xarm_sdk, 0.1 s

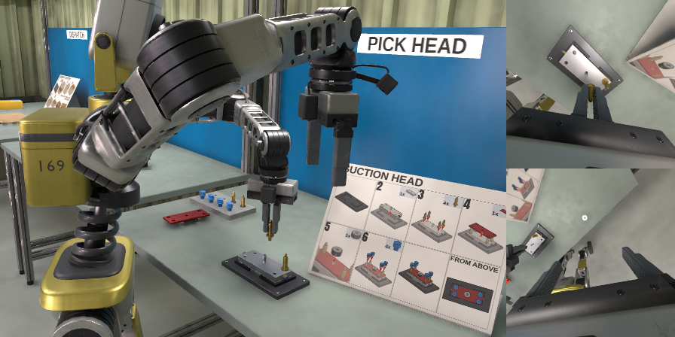R 381 -280 376, 0 0 -100, 0 -100 0, 110. L 381 48 133, 0 1 -100, 87 -50 0, 11. Base. Camera 133 -929 563, 19 94 -27, 98 -19 3
right.set_servo_cartesian([380.6, -279.9, 376.3, 180.0, 0.0, -0.1])
right.set_gripper_position(850)
left.set_servo_cartesian([380.6, 47.7, 133.2, -179.8, -0.2, 60.3])
left.set_gripper_position(82)
base.move(0.0, 0.0, 0.0)

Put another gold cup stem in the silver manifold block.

right.set_servo_cartesian([380.5, -280.0, 376.4, 180.0, -0.1, -0.1])
left.set_servo_cartesian([383.7, 9.9, 110.0, -180.0, 0.0, 59.9])
left.set_gripper_position(4)
base.move(-0.2, 0.0, 0.0)
